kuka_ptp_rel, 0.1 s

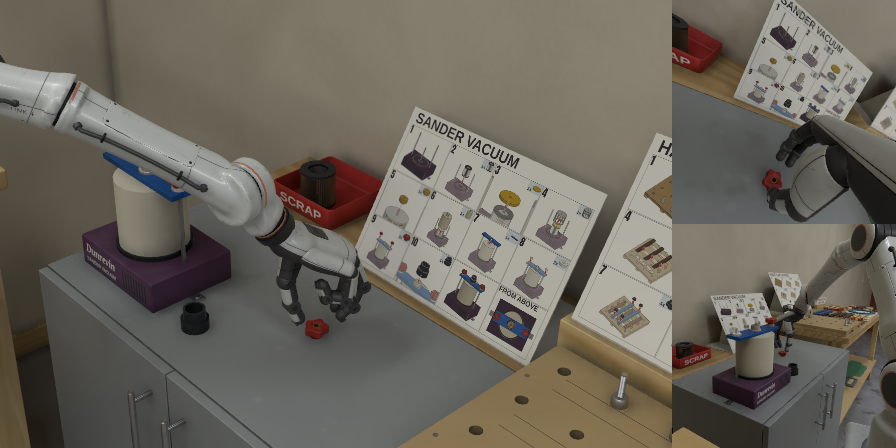R joints 54 28 92 18 33 -49, 519 -523 50, 0 0 -100, 83 -56 -1, 48, tips 22 32 177, 34 101 178, 9 102 178, -14 57 94, -30 55 84. Torso joints 396. Base. Camera -686 -1413 1114, 70 50 -51, 59 -81 1

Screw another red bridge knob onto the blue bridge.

PTP_REL {A1 0.02, A2 0.11, A3 0.21, A4 0.36, A5 -0.32, A6 -0.24}
GRIP(48.0)
